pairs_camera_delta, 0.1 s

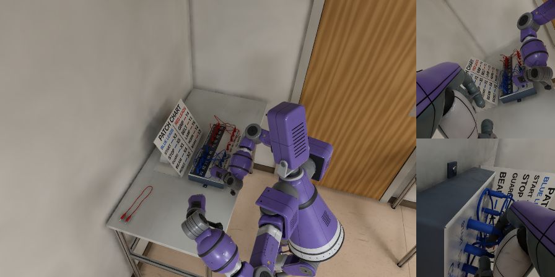R 63 173 1793, 15 -33 93, -99 -12 11, 6, tips 18 31 106, 18 62 107, 7 44 69, -10 40 64. L -30 287 1205, 0 49 87, 3 87 -49, 10, tips 18 -29 106, 18 -65 107, 6 -43 75, -10 -40 66. Base. Camera 1466, -1 -71 -70

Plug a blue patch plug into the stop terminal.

R: position x=-2 y=-15 z=-28 rotation rx=-0.1 ry=+0.0 rz=-0.4 grip=+5 thumb thumb_x=+0 thumb_y=-3 thumb_z=+0 index index_x=+0 index_y=+3 index_z=+0 middle middle_x=+0 middle_y=+0 middle_z=+6 ring ring_x=+0 ring_y=+0 ring_z=+1 | L: position x=+0 y=+0 z=+0 grip=-1 thumb thumb_x=-1 thumb_y=+0 thumb_z=+0 index index_x=+0 index_y=+0 index_z=+0 middle middle_x=+0 middle_y=+0 middle_z=-1 ring ring_x=+0 ring_y=+0 ring_z=+0 | base forward=+0 left=+0 turn_left=+0.0
